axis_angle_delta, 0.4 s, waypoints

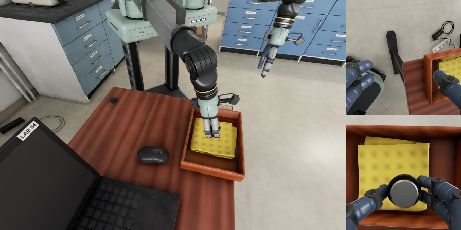R 743 -228 99, 19 23 -95, 76 -65 -1, 36, tips 0 -27 145, 12 26 147, -12 26 146. L 666 80 182, 14 -20 -97, 56 -79 24, 84, tips 0 51 145, 12 -50 147, -12 -50 147. Camera 967 -532 532, -58 37 -73, 52 85 1

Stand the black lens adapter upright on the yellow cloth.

right position: 1.6 1.4 -3.8; rotation: -0.01 -0.08 -1.00 5.9; gripper: 2.1; thumb: 0.0 1.3 -0.4; index: 0.0 -0.9 -0.2; middle: 0.0 -1.0 -0.2
left position: -0.1 -0.1 0.0; rotation: -0.83 -0.56 -0.07 0.4; gripper: 8.4; thumb: 0.0 0.0 0.0; index: 0.0 0.0 0.0; middle: 0.0 0.1 0.0
